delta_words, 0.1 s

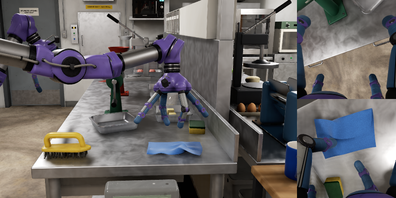R 91 338 1106, 3 98 -18, -46 17 87, 67, tips 0 -44 179, 146 0 157, 0 42 179, -146 0 157. L -411 217 1444, 49 85 16, 39 -5 -92, 195, tips 0 110 179, 110 0 179, 0 -110 179, -110 0 179. Camera 1308, 0 22 98, 100 0 0

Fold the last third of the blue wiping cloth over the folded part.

R left 1 down 6 near 3 tipaway 2 ccw 9 tipleft 1 open 6t500497500i500500500m500504500r500500500
